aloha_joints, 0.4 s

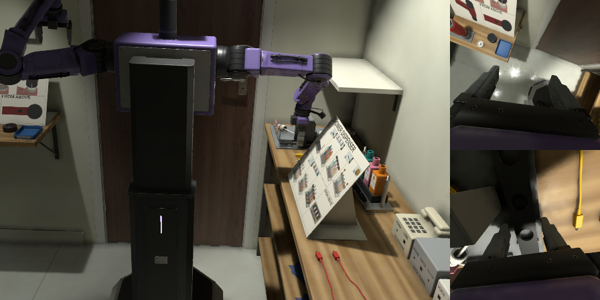R joints 60 94 85 95 -74 -64 -71, 353 -557 32, 0 0 -100, -100 -1 0, 60. L joints 105 124 127 138 -21 -136 -103, 257 449 450, 41 14 -90, 19 -98 -7, 94. Torso joints 824. Base. Camera -1540 -154 828, 91 -4 -41, -2 -100 5
[1.829, 2.164, 2.214, 2.409, -0.369, -2.379, -1.800, 1.00, 1.046, 1.637, 1.487, 1.665, -1.286, -1.123, -1.244, 0.63, 0.824, 0.000, 0.000, 0.000]

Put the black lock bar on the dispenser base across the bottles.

[1.829, 2.163, 2.214, 2.409, -0.370, -2.379, -1.800, 1.00, 1.045, 1.636, 1.485, 1.664, -1.287, -1.121, -1.243, 0.21, 0.824, 0.000, 0.000, 0.000]
